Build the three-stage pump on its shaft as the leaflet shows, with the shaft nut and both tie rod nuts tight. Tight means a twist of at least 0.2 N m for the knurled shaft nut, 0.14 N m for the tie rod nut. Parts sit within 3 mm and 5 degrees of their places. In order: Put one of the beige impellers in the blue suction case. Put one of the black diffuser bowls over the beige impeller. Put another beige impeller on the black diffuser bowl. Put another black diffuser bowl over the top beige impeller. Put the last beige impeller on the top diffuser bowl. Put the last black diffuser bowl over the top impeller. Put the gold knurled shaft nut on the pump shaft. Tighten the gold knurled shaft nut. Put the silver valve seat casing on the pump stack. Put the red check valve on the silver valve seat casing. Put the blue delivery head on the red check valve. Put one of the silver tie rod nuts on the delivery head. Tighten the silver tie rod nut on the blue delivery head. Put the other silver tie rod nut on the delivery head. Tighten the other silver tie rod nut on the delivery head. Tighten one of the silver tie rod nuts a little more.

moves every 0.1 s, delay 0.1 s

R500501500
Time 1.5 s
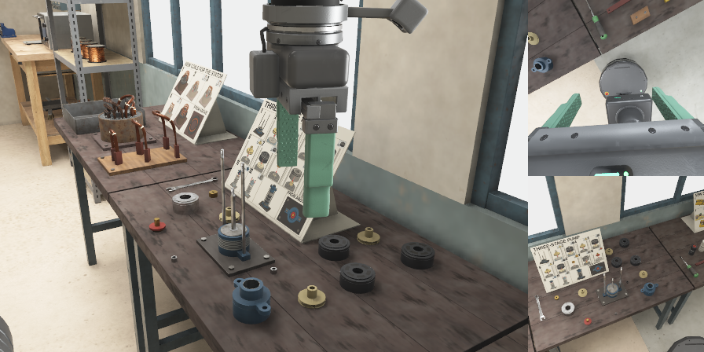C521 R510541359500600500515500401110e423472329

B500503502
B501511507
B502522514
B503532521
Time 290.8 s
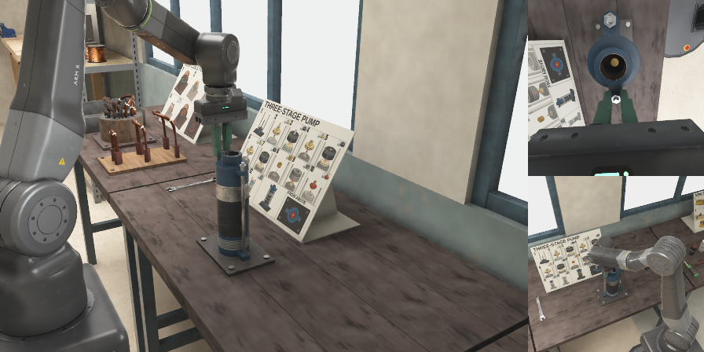C521 R478591520500600499412500452012e430480458

R500500500501510500500
hold
hold
R500500500500501500514
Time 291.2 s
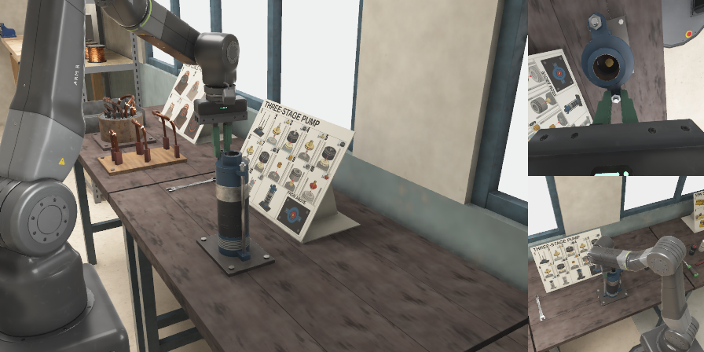C521 R477591520500600500407500462013e430480458

R500500500500501500508
hold
R500500499501500500500
hold
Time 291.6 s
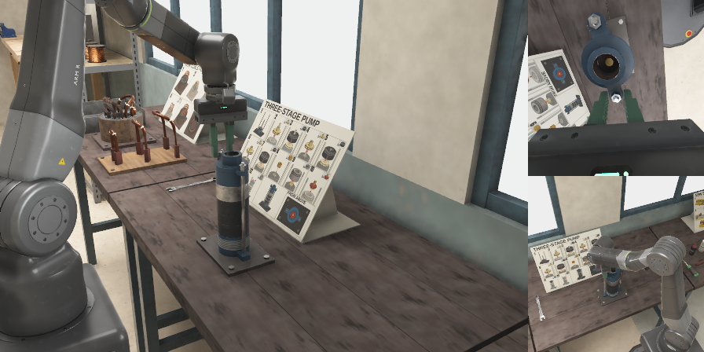C521 R477590520500600500407500463027e430480458

hold
hold
hold
R500497499500498500500
R500492499500496500500
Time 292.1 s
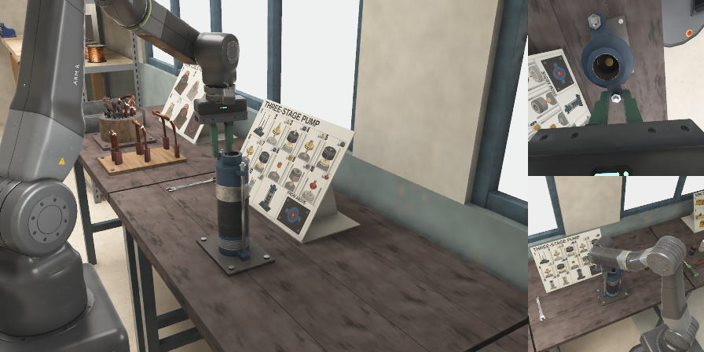C521 R477590520500600500407500463021e429480458

R500487499500494500500
R501483498500493500500
R501480497500490500500
R502481495500488500500
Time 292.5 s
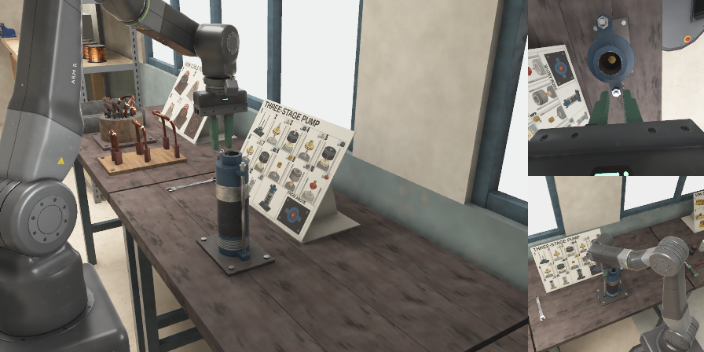C521 R478584520500600500412500453021e428479455

R505488491500486500500
R507494486500484500500
R508499483500483500500
R509500483500483500500
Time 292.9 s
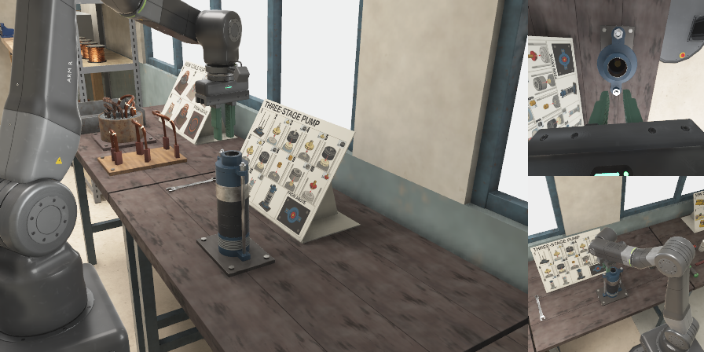C521 R480579516500600500425500434021e427477451

R510501483500483500500
R510501483500483500500
R510500483500484500500
R509500483500484500500
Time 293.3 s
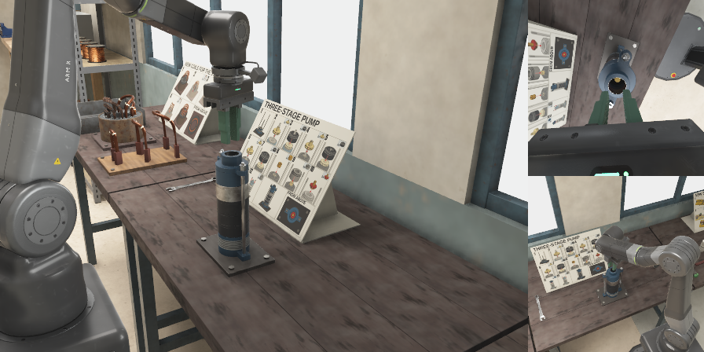C521 R484579509500600500444500417021e428477448

R509501483500483500500
R509501484500483500500
R509502484500483500500
R508504485500484500500
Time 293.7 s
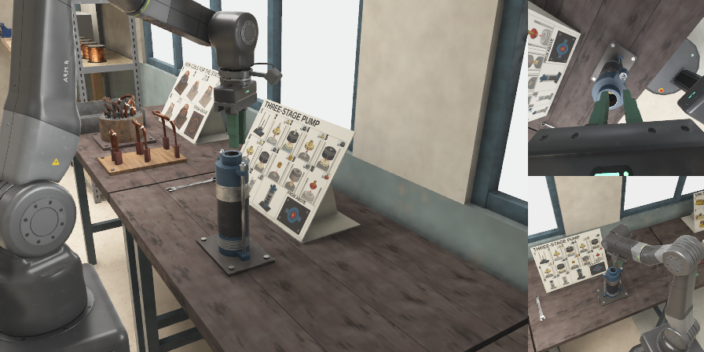C521 R488579502500600500468500405021e429476445

R506508489499487500500
R503512494499490500500
R501512497500493500500
R500509498500496500500
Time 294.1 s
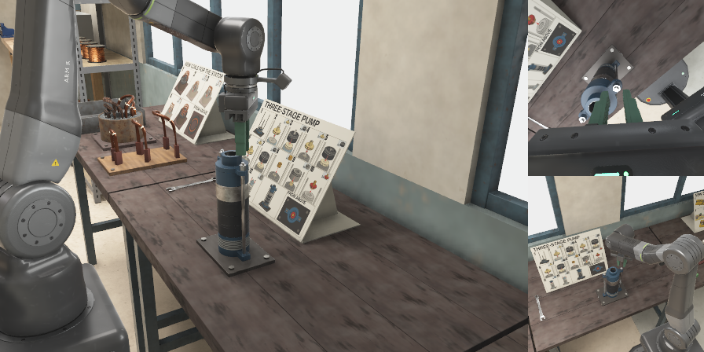C521 R490583498500600500486500401021e430477446

R500509498500497500500
R500511499
R500511499500499500500
R500510499
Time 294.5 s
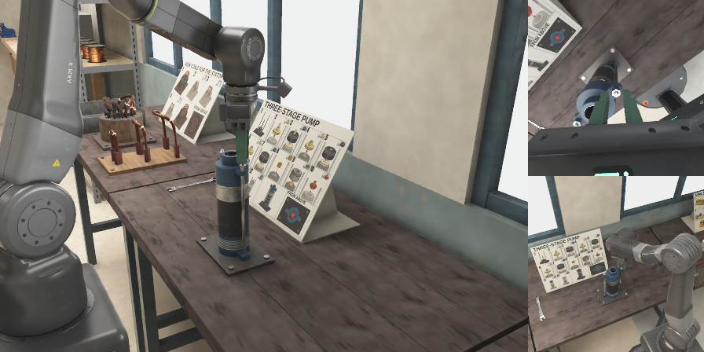C521 R490587498500600500490500401021e432477448

R500509498
R500507498
R500504498
hold
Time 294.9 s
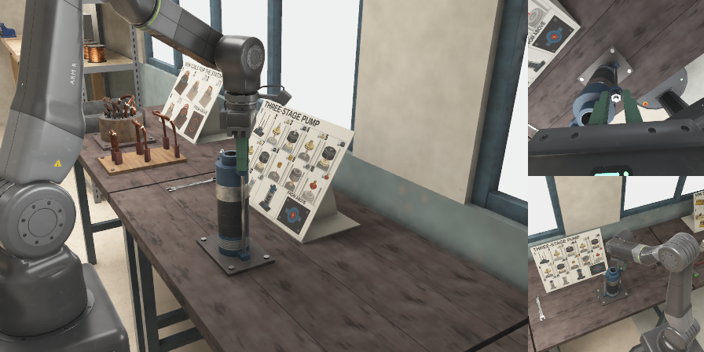C521 R490590498500600500490500400021e433478449

hold
R500501499501500500479
hold
hold
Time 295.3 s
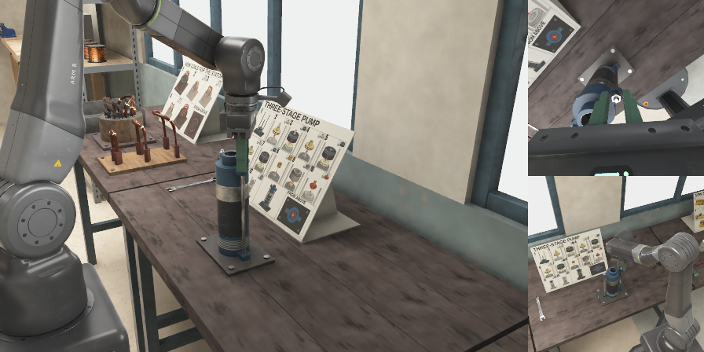C521 R490591498500600500490500400013e433478449

hold
hold
hold
R500501499500504500500
R500501499500509500500
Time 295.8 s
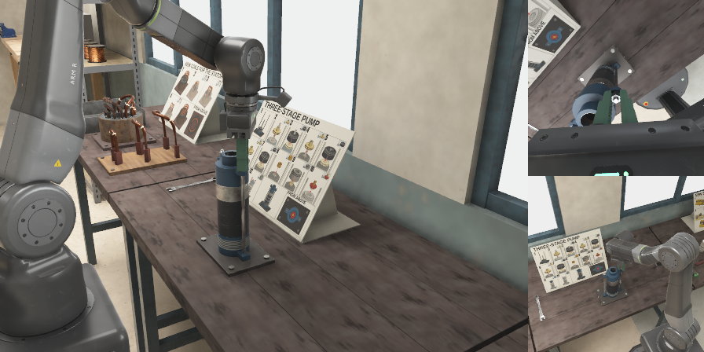C521 R490591498500600500488500401012e433478449

R500501499500512500500
R500501499500513500500
R500501499500513500500
R500501499500512500500
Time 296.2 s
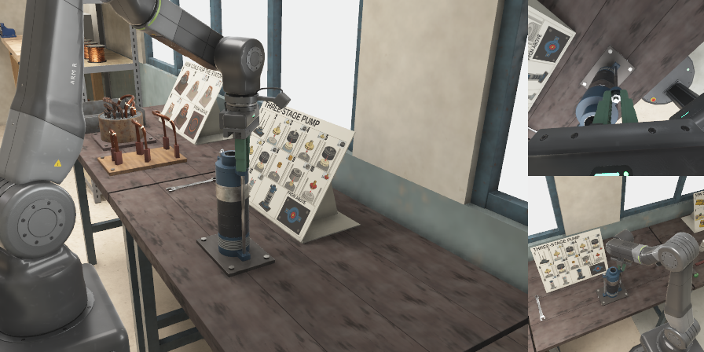C521 R490591498500600500471500404013e433478449

hold
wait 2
R501501499500501500515
R501501499500501500508
hold
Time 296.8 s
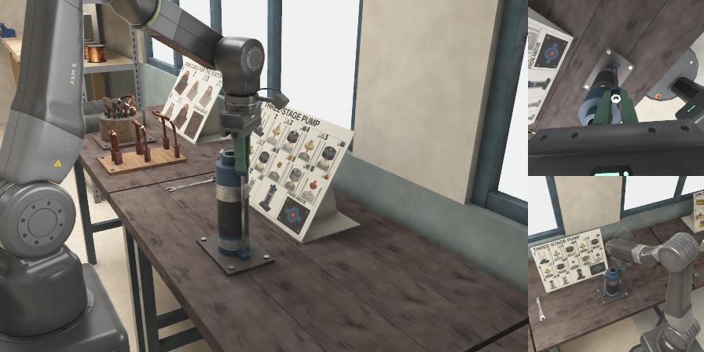C521 R490591498500600500466500406013e433478449

hold
hold
hold
hold
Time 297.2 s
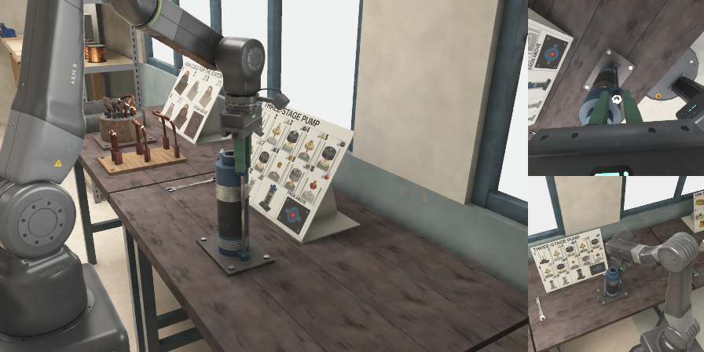C521 R490591498500600499466499406021e433478449

hold
R500495498
R500488498
R500481499
R500476499501500500540
R500473496501500500540
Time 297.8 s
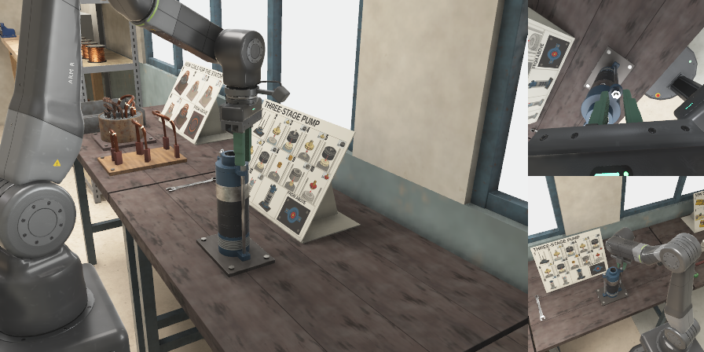C521 R490584498500600500466500406021e430476446

R501471493500500500540
R502471489500500500540
R504473485500500500525
R505475482
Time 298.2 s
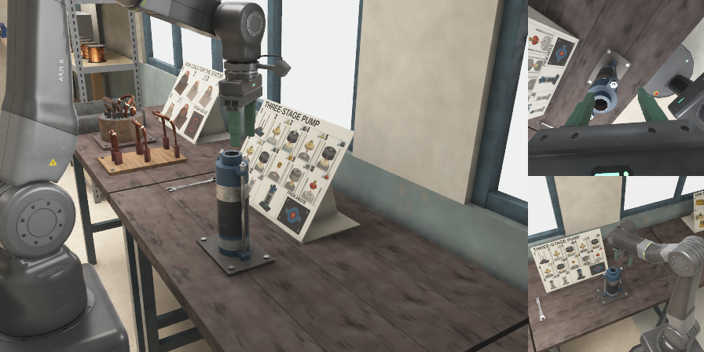C521 R491571495500600501466501406080e426474439

R505476481
R505479483
R504483486
R503488489
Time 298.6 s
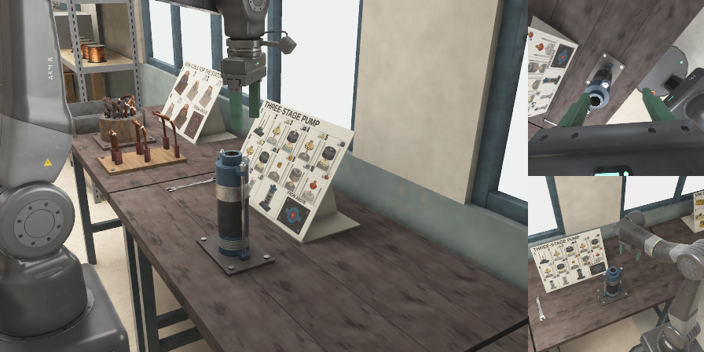C521 R493561488500600501466501406080e423473434

R502492492
R501496495
hold
hold
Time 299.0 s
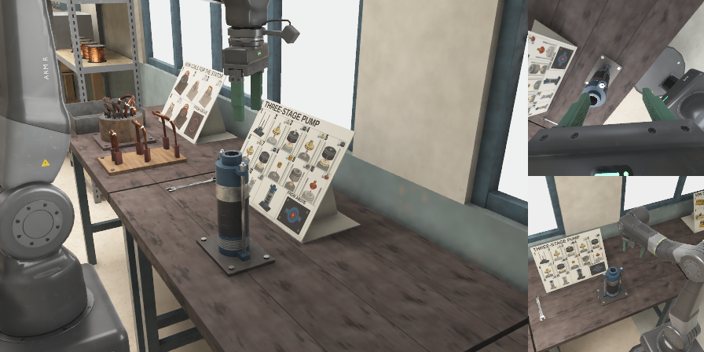C521 R494557486500600500466500406080e422473433

hold
hold
hold
hold
